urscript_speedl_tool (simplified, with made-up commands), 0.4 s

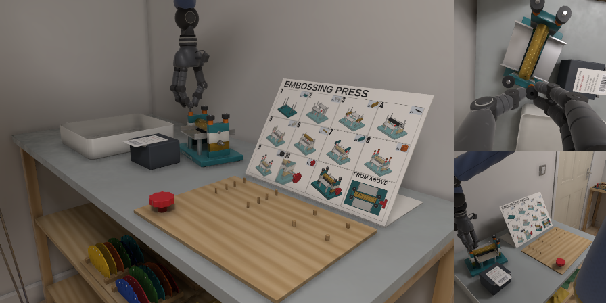R -122 215 1277, 2 100 -3, -69 -1 -73, 13, tips 0 -19 177, 15 18 178, -15 17 178. Base. Camera 389, 0 29 96, 100 0 0

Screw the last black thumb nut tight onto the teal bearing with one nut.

speedl(in_tool([-0.001, 0.000, 0.024, 0.00, 0.00, 0.00]), a=5)
rq_move(254)
set_thumb([0.000, 0.000, 0.000])
set_index([0.000, 0.000, 0.000])
set_middle([0.000, 0.000, 0.000])
set_base([0.000, 0.000, 0.000])
